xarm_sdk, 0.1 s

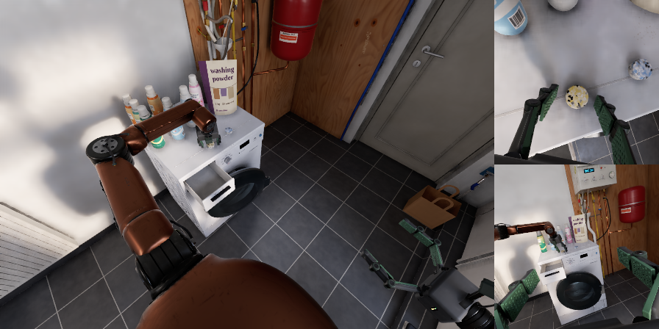R 477 -61 1127, 23 97 -7, 97 -22 6, 138. L 475 729 885, 21 36 -91, 86 -51 0, 72. Camera 99 55 1650, 43 45 -79, 72 -69 0
right.set_servo_cartesian([476.5, -61.4, 1127.0, 141.8, -84.9, 115.1])
right.set_gripper_position(850)
left.set_servo_cartesian([474.9, 728.8, 885.1, -180.0, -24.5, 59.6])
left.set_gripper_position(441)

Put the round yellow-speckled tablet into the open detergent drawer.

right.set_servo_cartesian([476.5, -61.3, 1127.0, 141.6, -84.9, 115.3])
left.set_servo_cartesian([475.1, 729.0, 885.6, -180.0, -24.5, 59.6])
left.set_gripper_position(195)
